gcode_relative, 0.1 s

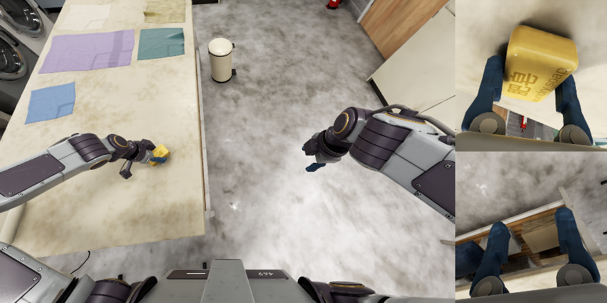R 360 -240 979, 0 0 -100, -100 0 0, 48. L 420 275 842, 24 -24 -94, 70 71 -1, 53. Base. Head 0 69. Camera 216 0 1399, 36 0 -93, 0 -100 0

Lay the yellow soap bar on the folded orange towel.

T2 G91 G1 X0.0 Y-0.1 Z11.6 A0.0 B0.0 C0.0 S40.0
